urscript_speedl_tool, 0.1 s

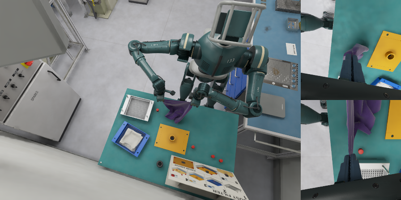R 28 1089 486, 11 99 -1, -7 0 -100, 2. L 223 1035 428, -11 99 4, -28 0 -96, 2. Base. Camera 1251, -5 91 40, 100 5 0

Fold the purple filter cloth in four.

speedl(in_tool([0.056, 0.015, -0.218, -0.01, 0.03, 0.29]), a=5) # right
rq_move(254) # right
speedl(in_tool([0.065, 0.010, -0.209, 0.00, 0.00, 0.00]), a=5) # left
rq_move(254) # left
set_base([0.000, 0.000, 0.00])
